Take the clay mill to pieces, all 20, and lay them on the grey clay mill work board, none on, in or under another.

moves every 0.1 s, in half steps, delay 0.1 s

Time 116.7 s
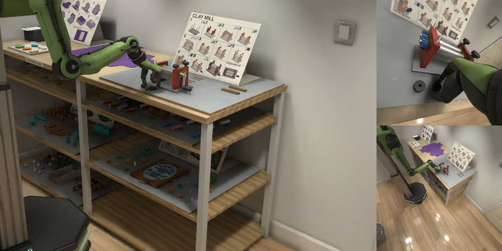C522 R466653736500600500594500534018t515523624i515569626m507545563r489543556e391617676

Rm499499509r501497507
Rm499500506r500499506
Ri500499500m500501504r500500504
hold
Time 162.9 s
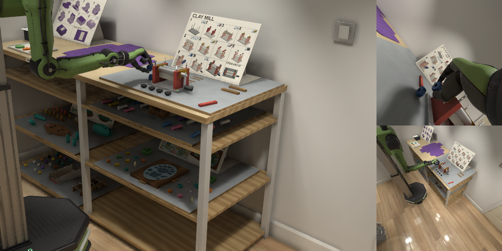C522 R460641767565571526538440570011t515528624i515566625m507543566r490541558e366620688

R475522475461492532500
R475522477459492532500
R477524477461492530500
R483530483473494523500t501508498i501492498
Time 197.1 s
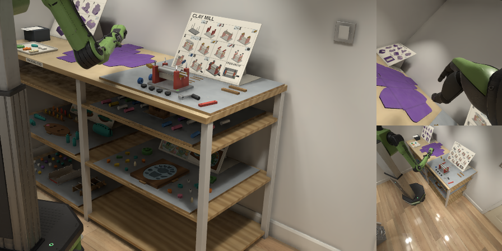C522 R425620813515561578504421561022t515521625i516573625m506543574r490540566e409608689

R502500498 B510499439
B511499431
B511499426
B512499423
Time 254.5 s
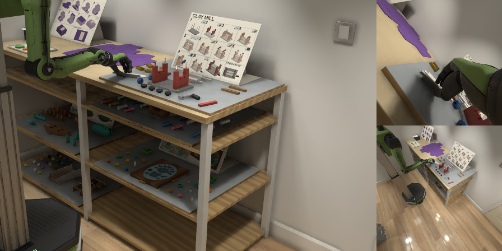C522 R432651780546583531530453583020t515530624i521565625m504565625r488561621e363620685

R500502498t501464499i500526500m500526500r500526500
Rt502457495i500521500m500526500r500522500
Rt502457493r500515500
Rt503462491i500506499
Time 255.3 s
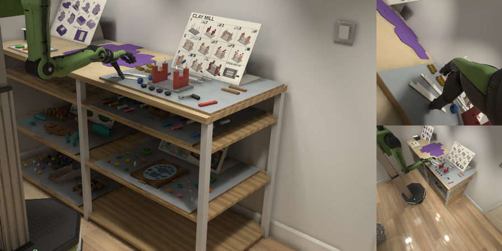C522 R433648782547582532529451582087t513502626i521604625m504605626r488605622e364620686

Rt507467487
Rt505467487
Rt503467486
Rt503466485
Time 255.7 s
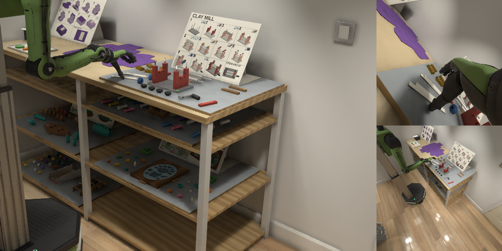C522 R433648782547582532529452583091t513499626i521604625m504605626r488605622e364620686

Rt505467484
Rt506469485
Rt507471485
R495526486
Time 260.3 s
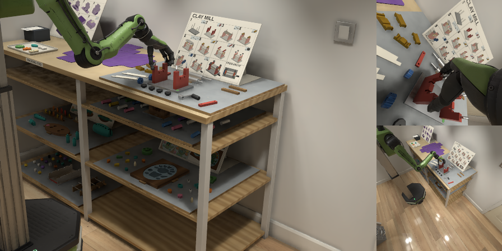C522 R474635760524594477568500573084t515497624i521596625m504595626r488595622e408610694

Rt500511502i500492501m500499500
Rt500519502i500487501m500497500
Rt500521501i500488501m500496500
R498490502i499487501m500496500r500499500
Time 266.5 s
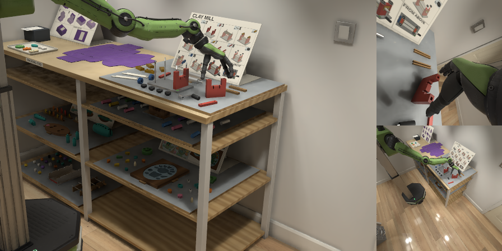C522 R533633720509594466597500526096t516489623i521605625m504605625r488605622e440579699

R438468539482478501500
R424482544482470497500
R414490548484462493500
R410490550486458491500
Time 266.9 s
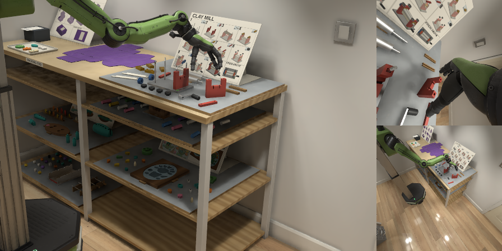C522 R520627728517589457590503543096t515489623i521605625m504605625r488605622e434588694

R408490550488456491500
R412490550492458490500
R428492541496466492500
R449494530498476494500
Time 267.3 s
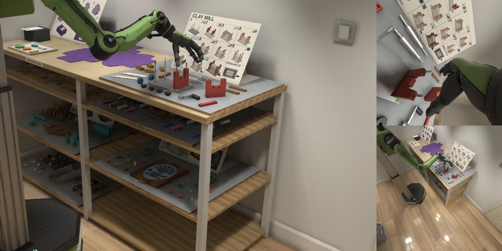C522 R503624738537583459574501568096t515489623i521605625m504605625r488605622e425598685

R473500517
R490502508500496500500
hold
hold
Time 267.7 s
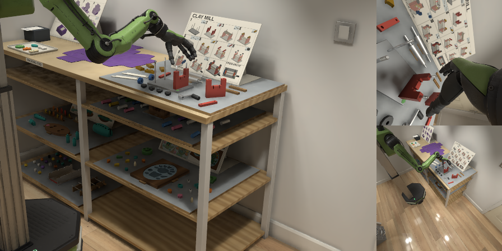C522 R498624741542582461568500573096t515489623i521605625m504605625r488605622e421601683

hold
hold
R498524500502500502500
R498546500504500504500
R498556500504500504500
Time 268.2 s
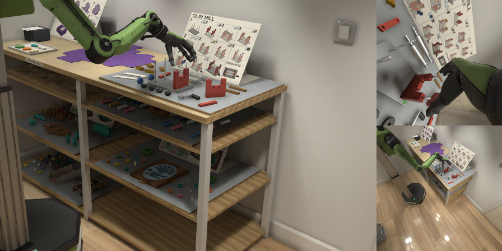C522 R498627741541583462568500573096t515489623i521605625m504605625r488605622e421601683

R500548500504500504500
R500530500
hold
hold
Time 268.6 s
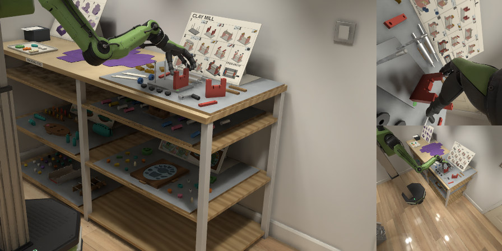C522 R498635741539585464568500573096t515489623i521605625m504605625r488605622e418603683

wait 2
Rt500508501i500494501m500496500r500496500
Rt500509501i500488501m500488500r500488500
Rt499508501i500494500
Rt499505500i500496500m500495500r500495500
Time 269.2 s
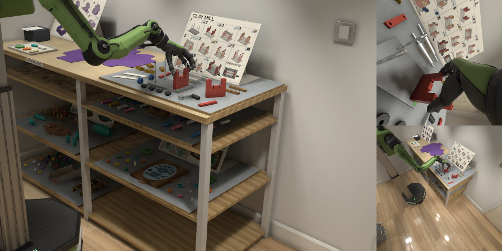C522 R498635741539585464568500573085t516496624i521596626m504597625r488597622e418603683

Rt500504501i500498501m500501500r500497500
Rt500512501i500493501m500499500
R500500500t501520501i499489501m500496500
Rt501521501i499488501
R500498500t501520500i499485501m500495500r500498500
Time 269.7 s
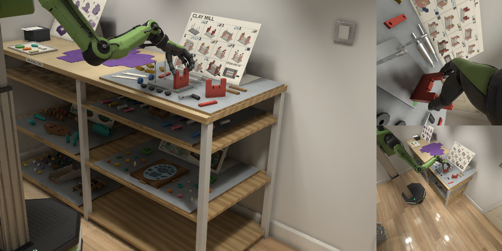C522 R498635741539585464568500573078t515501625i521597625m504592625r488592622e418603683

R500482502498500498500i499484501r500497500
R500462502
R498436504496500494500t501515500i499487501m500501500
R498420504494500494500t501511500i499489501m500502500
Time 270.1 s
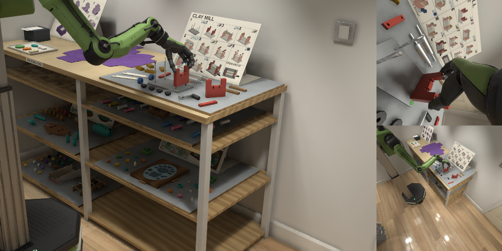C522 R498631741540584463568500573076t515502625i521597625m504588625r488589622e419603683

R500412504494500492500t500508500i500491501m500503500
R500406502494500492500t500505500i500492501m500503500
R498404502494500494500t500504501i499494501
R504414500496502494500t500503501i499495501m500502500
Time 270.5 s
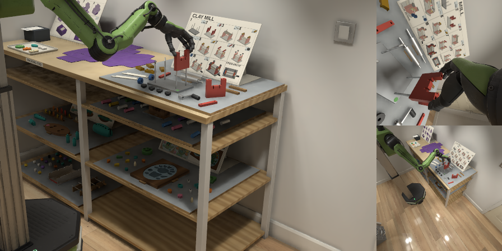C522 R498612741544580459568500573079t516500624i522597625m504592625r488589622e423599685

R538460490498506496500
R573512481498510500500t500508501i499492501m500499500
R595548478502514504500t500516501i499488501m500497500
R597560477506514504500t500522500i499485501m500495500
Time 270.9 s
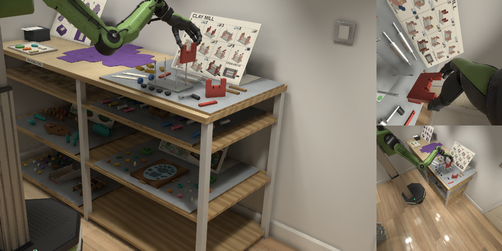C522 R507607739543579456572501570080t516499625i521596625m504592625r488589622e429594688

R585570480508512506500
R567582485508510506500i499484501
R540594490508504506500t500515500i499487501m500501500
R516598495506500504500t500510500i500489501m500502500
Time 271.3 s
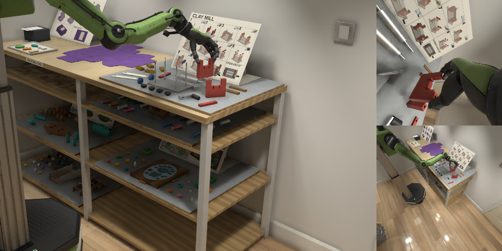C522 R524623735535583456578501563075t515502625i521597625m504588625r488589622e432590694

R502580500504496502500t500506500i500490501m500503500
R498552500t500504500i499492501m500503500
R496526502502496500500t501504500i499493501
Rt501503501i499494501m500502500
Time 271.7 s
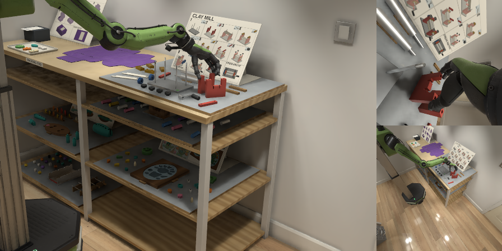C522 R525638734534584459576500565079t515499624i521596625m504591625r488589622e431591696

Rt501504501i500496501
hold
hold
R500502502500500500500t500502500i500499500
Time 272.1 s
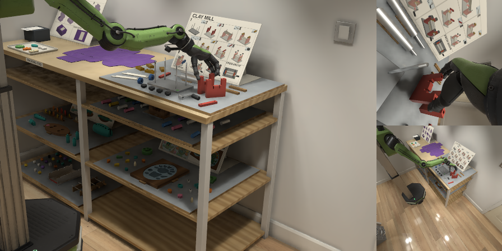C522 R525638735535584459576500565081t515497624i520595625m504593625r488589622e430592696

Rt501500500i500501500r500501500
Rt501498500i500503500m500502500r500503500
R502500500t501497500i500504500m500504500r500504500
Rt500496500i500504500m500505500r500505500
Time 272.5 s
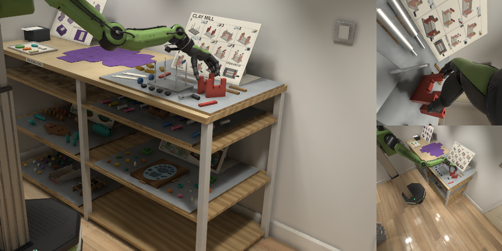C522 R525638735535585459576500565085t515495624i520598625m504594625r488591622e430592696

Rt500492499i500508499m500512500r500511500
R500498498t500494499r500510500
Rr500509500
Ri501501500r500506500
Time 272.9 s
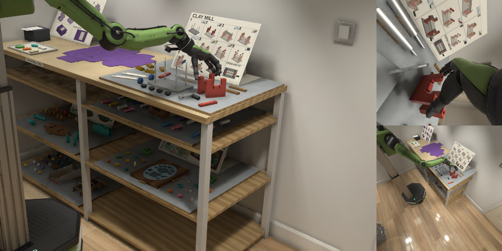C522 R525638735535584459576500565096t515487623i520606624m504606625r488602622e431592696

hold
hold
R500496500
R498476500
R496452500498502496500
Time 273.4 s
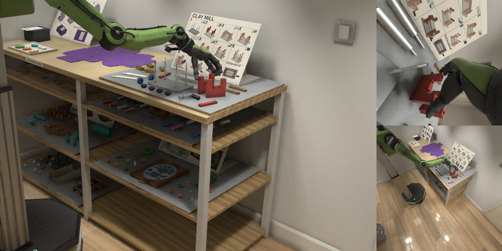C522 R525638735535584459576500565096t515487623i521606624m504606625r488607622e431592696

R484430499498502494500
R466420496500502490500
R442426493503502488500
R417440490507502488500
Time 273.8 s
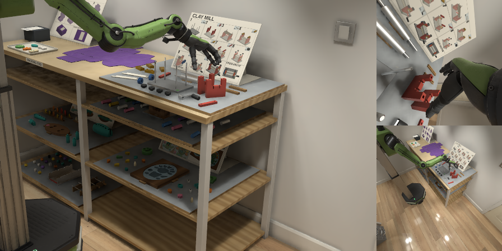C522 R522625734538583458577497564096t515487623i521606624m504606625r488607622e430592691

R403448486510502490500
R395450487512504491500
R393452487514504493500
R397454487516504495500
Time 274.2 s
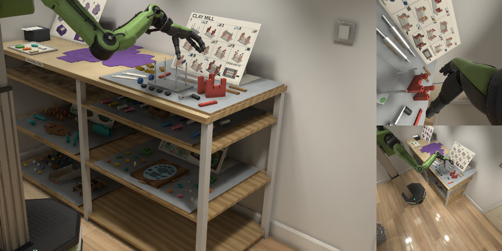C522 R503613732545582464577486563096t515487623i521606624m504606625r488607622e426595674

R415462490514504497500
R438472493510504500500
R468488495
R490498498
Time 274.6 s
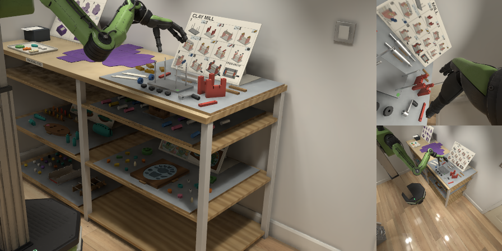C522 R485605730547583471577477559096t515487623i521606624m504606625r488607622e424593662

hold
hold
hold
hold
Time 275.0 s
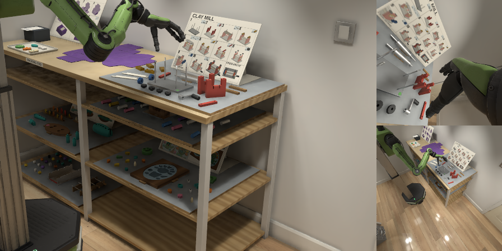C522 R484604730546584471578478559096t515487623i521606624m504606625r488607622e424593662

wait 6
R498498502
hold
hold
R500500498
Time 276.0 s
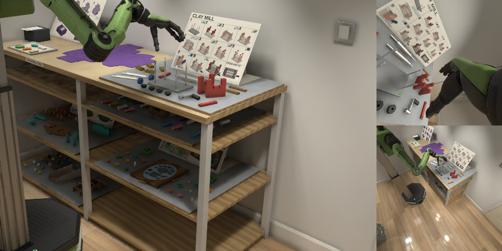C522 R484604730546584471578478559096t515487623i521606624m504606625r488607622e423593662

hold
hold
hold
hold
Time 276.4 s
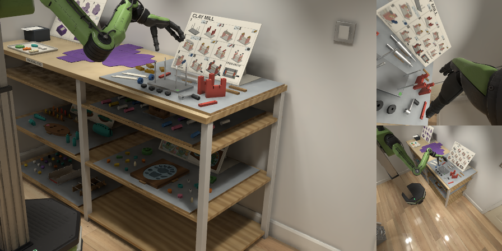C522 R484604730546584471578478559096t515487623i521606624m504606625r488607622e423593662

done
